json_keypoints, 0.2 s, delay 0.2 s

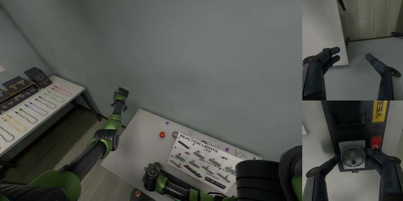R 244 -40 36, 0 2 -100, -88 48 1, 53, tips 0 -34 144, 12 36 146, -12 36 146. L 726 220 207, 0 0 -100, 66 75 0, 62, tips 0 40 145, 12 -39 146, -12 -39 146. Base. Camera 111 -4 995, 66 -4 -75, -6 -100 0
{"right": {"points": [244.4, -42.5, 156.3, 275.9, -57.4, 35.9, 212.2, -22.3, 36.8], "thumb": [0.0, -33.9, 144.5], "index": [11.5, 36.1, 146.1], "middle": [-11.5, 35.9, 146.2]}, "left": {"points": [726.3, 219.9, 327.2, 753.4, 250.8, 207.3, 699.6, 189.4, 207.1], "thumb": [0.0, 40.2, 145.5], "index": [11.5, -38.5, 146.3], "middle": [-11.5, -38.5, 146.3]}, "base": [0.0, 0.0, 0.000]}

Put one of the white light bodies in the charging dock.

{"right": {"points": [245.0, -43.3, 152.8, 280.1, -60.1, 32.4, 210.0, -21.5, 33.2], "thumb": [0.0, -38.2, 144.7], "index": [11.5, 40.6, 146.3], "middle": [-11.5, 38.7, 146.5]}, "left": {"points": [726.5, 219.7, 327.2, 753.7, 250.8, 207.3, 699.7, 189.0, 207.1], "thumb": [0.0, 40.0, 144.9]}}
